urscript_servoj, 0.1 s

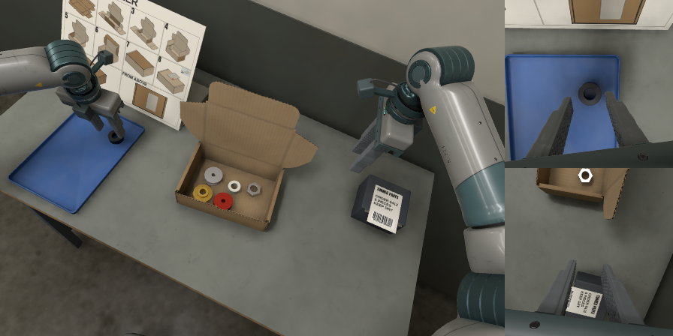R joints 96 47 -80 75 -87 103 -57, 692 -387 236, 0 5 -100, 100 -7 0, 39. L joints 87 35 -94 86 -98 79 -133, 716 219 58, 14 -2 -99, -8 -100 0, 50. Torso joints 658. Camera 266 -156 806, 51 -2 -86, 20 -97 14
servoj([1.6766, 0.8129, -1.4009, 1.3120, -1.5201, 1.7969, -0.9872]) # right
rq_move(177) # right
servoj([1.5171, 0.6196, -1.6333, 1.5010, -1.7120, 1.3703, -2.3228]) # left
rq_move(156) # left
set_torso([0.658])

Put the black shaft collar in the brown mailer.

servoj([1.6765, 0.8125, -1.4010, 1.3111, -1.5203, 1.7968, -0.9876]) # right
servoj([1.4756, 0.5968, -1.6449, 1.4609, -1.7374, 1.3313, -2.3391]) # left
